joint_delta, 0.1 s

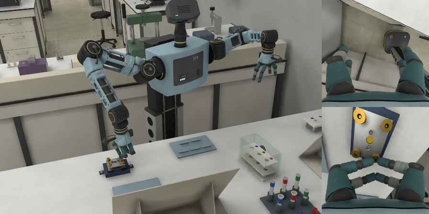R joints 33 129 -72 131 -80 46 7, 221 -467 49, 0 3 -100, -100 5 0, 5, tips 19 -10 109, 19 11 109, -19 5 107, -19 -5 107. L joints 97 110 -77 134 -78 106 -64, 279 403 211, 0 0 -100, 0 -100 0, 112, tips 19 66 131, 19 -66 131, -19 -66 131, -19 66 131. Torso joints 757. Base. Camera 1361 -1053 988, -72 50 -48, 59 81 -4

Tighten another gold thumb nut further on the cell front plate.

R490500507498501490631495t500511492i500485487m500488490r500512490 L500500500501500500500500 B500500500
